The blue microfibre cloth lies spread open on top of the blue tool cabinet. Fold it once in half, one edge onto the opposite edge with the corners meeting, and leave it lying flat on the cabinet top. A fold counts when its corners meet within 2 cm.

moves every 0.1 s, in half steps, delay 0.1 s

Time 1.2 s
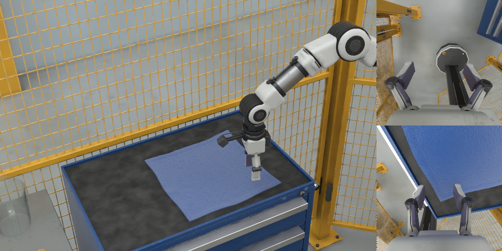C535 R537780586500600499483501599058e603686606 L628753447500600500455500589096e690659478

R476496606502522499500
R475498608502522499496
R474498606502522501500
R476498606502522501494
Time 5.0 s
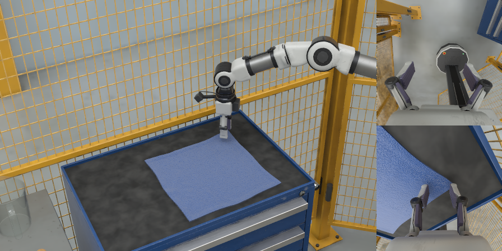C535 R520792651500600500526500596044e595714640 L628753447500600500455500589096e690659478

R504510501
R504510501
R506508498
R506508498
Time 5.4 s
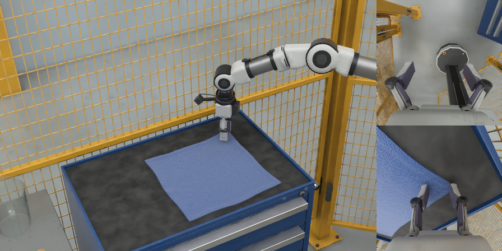C535 R519795651500600500526500596044e594716640 L628753447500600500455500589096e690659477

R506508498500500500497
R504496499500500500508
hold
hold
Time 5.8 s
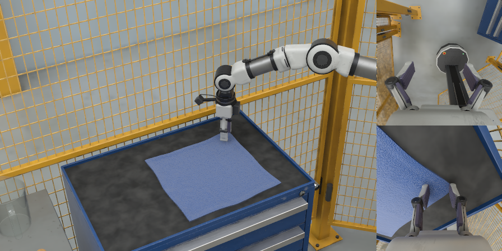C535 R520795651500600500526500596041e594716640 L629753447500600500455500589096e690659478

hold
hold
hold
R506498498502500499494
R505500497
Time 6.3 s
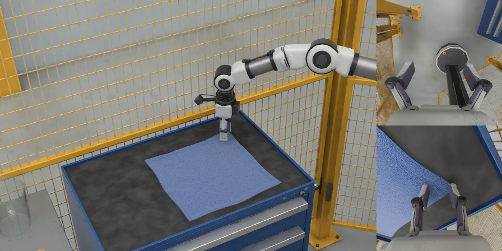C535 R519795651500600500526500596042e594716640 L628753447500600500455500589096e690659478

R504502493500500500490
R502502491
R502502491500500500494
R502502491
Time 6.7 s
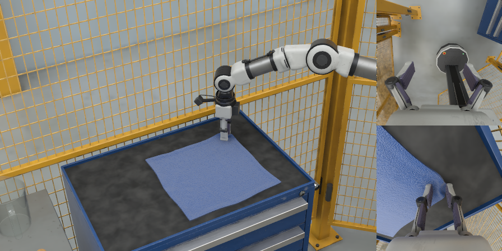C535 R519795650500600500526500596028e594716639 L628753447500600500455500589096e690659478

R502504491500500500493
R503504489
R503502489500500500493
R501502487500500500493
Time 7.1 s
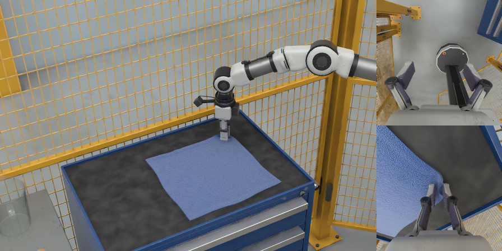C535 R519795648500600500526500596015e594717638 L628753447500600500455500589096e690659478

R501502489500500500495
hold
R505504497
hold
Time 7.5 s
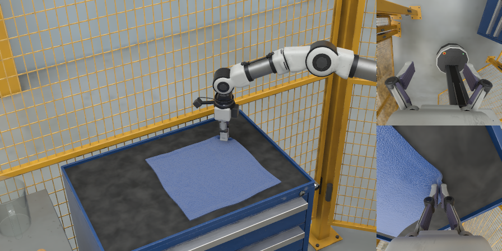C535 R518795646500600500527500596004e593717637 L628753447500600500455500589096e690659478

hold
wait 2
R512484489502492499500
R518462475502484499500
R526438458500476500500
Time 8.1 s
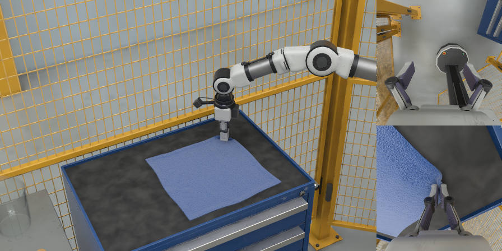C535 R519795646500600500525500597004e594716637 L628753447500600500455500589096e690659478

R537424445500472500500
R544424431500468500500
R550432423499468498500
R550448416499470498500
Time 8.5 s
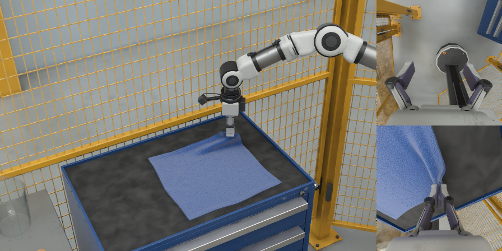C535 R524782636499600501507499600003e599700638 L628753447500600500455500589096e690659477

R552462414499470498500
R555480409499468498500
R557494409499468498500
R557510409499468498500
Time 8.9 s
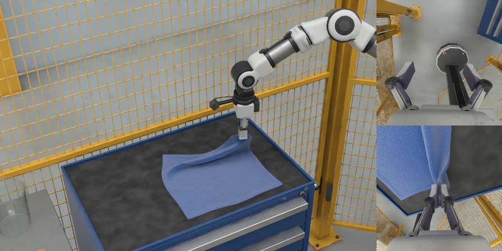C535 R533775619499600501486499599003e605687634 L628753447500600500455500589096e690659478

R553524412498468499500
R550542416498468499500
R546556422498468499500
R538558438498472499500
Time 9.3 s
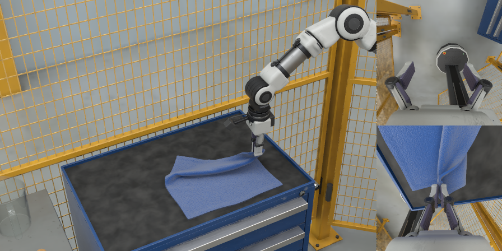C535 R543779602500600501466499594003e606682624 L628753447500600500455500589096e690659478

R531554453498478499500
R523544469498488501500
R516532481
R508516490
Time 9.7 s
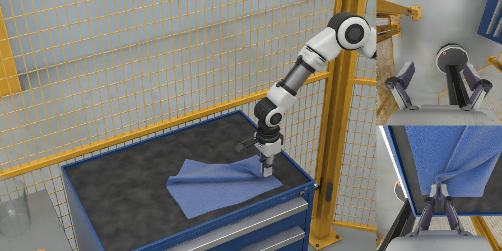C535 R549790592500600501452499588003e604684615 L628753447500600500455500589096e690659478

hold
hold
hold
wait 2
R502500501500498500500
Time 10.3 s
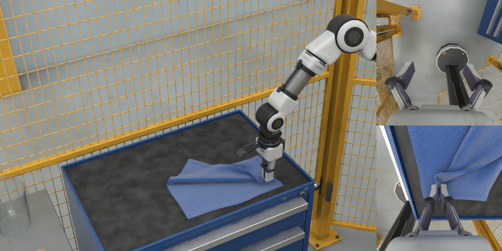C535 R549792590500600500452500588003e604684613 L628753447500600500455500589096e690659478

hold
hold
hold
R502498501500500500522
hold
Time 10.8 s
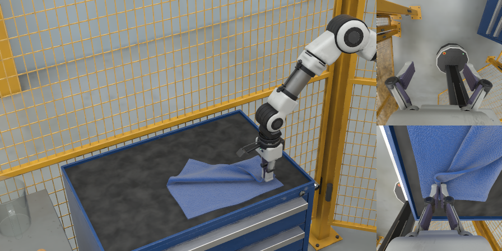C535 R549793590500600500452500588003e604685613 L628753447500600500455500589096e690659478

hold
R504498499
R511498493
R523498486
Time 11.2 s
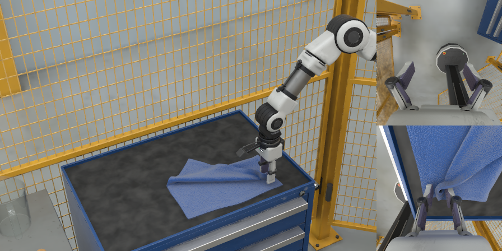C535 R549793591500600500452500588026e604685614 L628753447500600500455500589096e690659478

R537498476
R547498467
R545484467500500500504
R533462477
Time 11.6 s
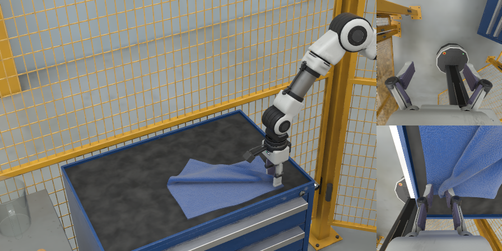C535 R555793586500600500452500588026e606682610 L628753447500600500455500589096e690659478

R508444492498502501507
R479436508497504503500
R450450523496506507500
R427474536495508512500
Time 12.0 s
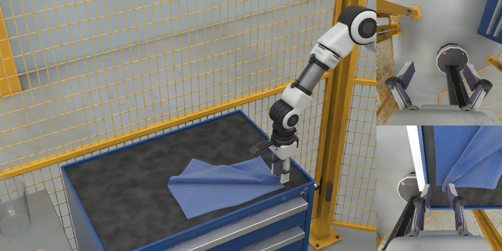C535 R557784584499600500453500588035e610676610 L628753446500600500455500589096e690659478

R410492542494510516503
R404500544494510516500
R404500546496510516500
R406498545496510516500
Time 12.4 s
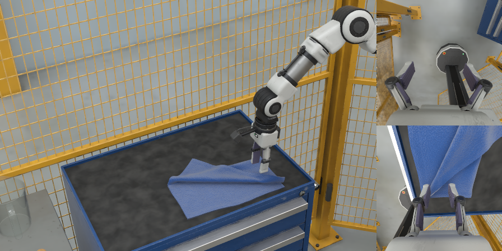C535 R541780591490599496458500591038e607681618 L628753447500600500455500589096e690659478

R406498545494512518503
R408498543494512518500
R408500543494510518500
R408504543496510516500
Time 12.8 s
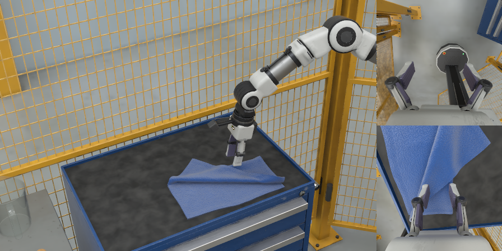C535 R522780600480598493465500594041e601690621 L628753447500600500455500589096e690659478

R414512541495510514500
R426516534497506511500
R441518528499504511500
R454516520500504508500
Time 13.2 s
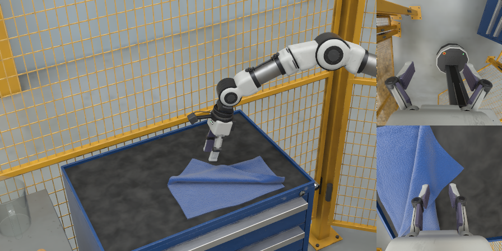C535 R505783609473596491471501596041e594704620 L628753447500600500455500589096e690659478

R472510513500502506500
R487504505
hold
hold
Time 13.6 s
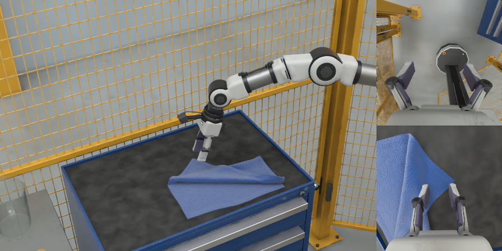C535 R497785612469595491472500596041e591713619 L628753447500600500455500589096e690659478

hold
hold
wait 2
R506496500
hold
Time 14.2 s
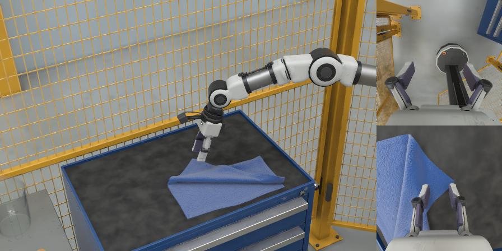C535 R497785612469595491472500596041e591714619 L628753447500600500455500589096e690659478

hold
R506498498
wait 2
R498506501499500504500
R492518500498498507500
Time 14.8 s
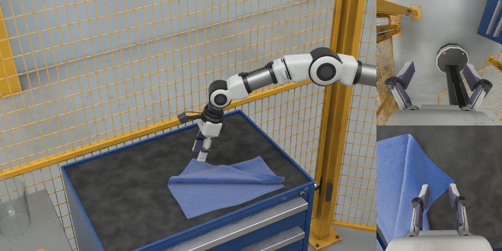C535 R497785612469595491472500596041e591713619 L628753447500600500455500589096e690659478

R485534500496496509500
R485542500496494509500
R492536500
R500520500499500504500
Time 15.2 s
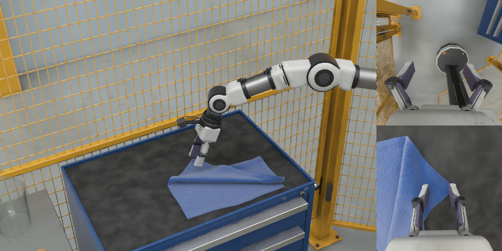C535 R494791612464593488470500595041e590719619 L628753447500600500455500589096e690659478

R506506498
R508498498501500502500
hold
hold
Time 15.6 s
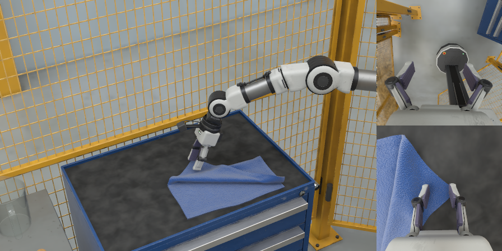C535 R494794612463592488469500595041e590720619 L628753447500600500455500589096e690659478

hold
R506500498500500500495
R507502494
R506502492500500500490
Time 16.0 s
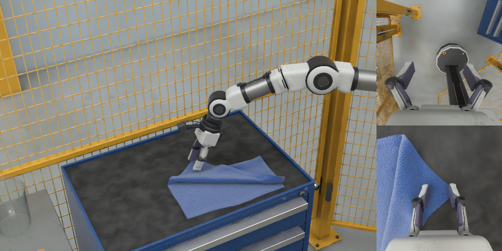C535 R494794612463592488469500595040e590720619 L628753447500600500455500589096e690659478

R506502492
R506504492500500500490
R508504490500500500490
R508504490500500500494
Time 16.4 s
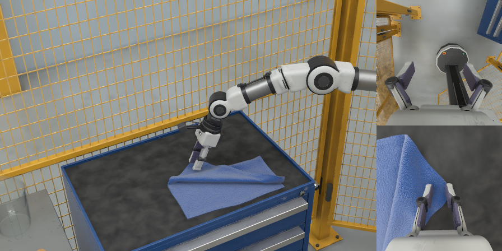C535 R494794611463592488469500595027e590720618 L628753447500600500455500589096e690659478

R508504490
R508504490500500500491
R510504489500500500493
R508504490
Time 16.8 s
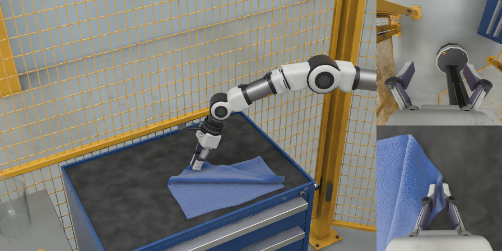C535 R494794609463592488469500595009e590719617 L628753447500600500455500589096e690659478

R507502494
hold
hold
R510484491498506501500
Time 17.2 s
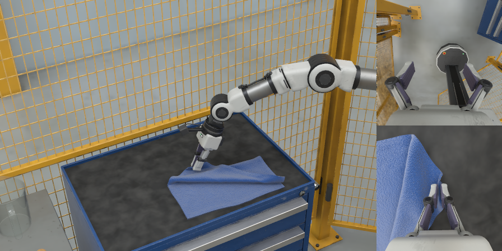C535 R495794608462592488469500595006e590718617 L628753447500600500455500589096e690659478

R514464482494512502500
R516438465488518503500
R518426452486524504500
R516426436485526504500
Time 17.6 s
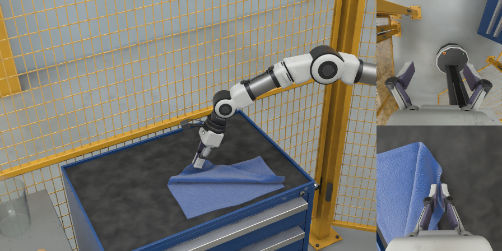C535 R496787603460591487478505597006e592711617 L628753447500600500455500589096e690659478

R514440426484528502495
R505462416484526502500
R499480409485528504500
R494502406485526504500
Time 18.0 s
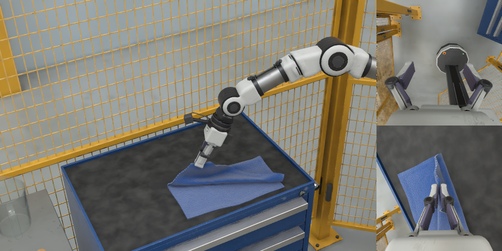C535 R498777588455588485496514599004e595701611 L628753447500600500455500589096e690659478

R491518409485526504500
R488536416485526504500
R487548427485524506500
R489552441489520505500
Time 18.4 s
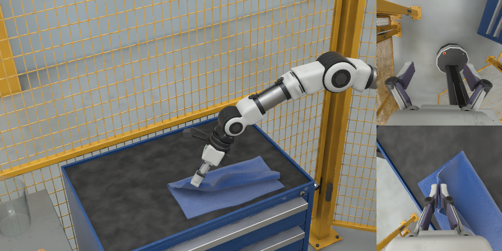C535 R495782571451586486513524596004e594706599 L628753447500600500455500589096e690659478

R488548456491514504500
R492536469
R495526483
R500512492
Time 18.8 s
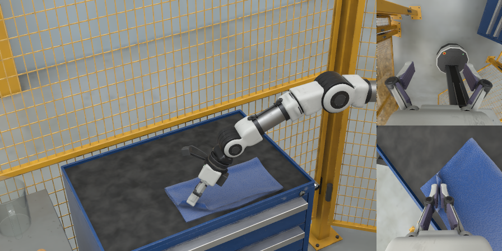C535 R492791562448584486521529594004e593718591 L628753447500600500455500589096e690659478

hold
hold
hold
hold
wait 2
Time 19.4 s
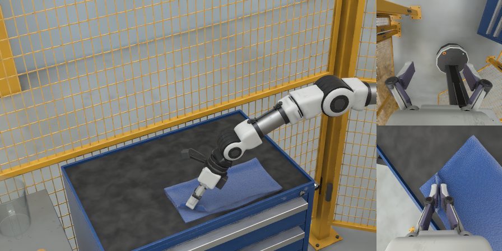C535 R492792562448584485520529594004e592720590 L628753447500600500455500589096e690659478

R505498503
hold
hold
hold
R504498501500502500526
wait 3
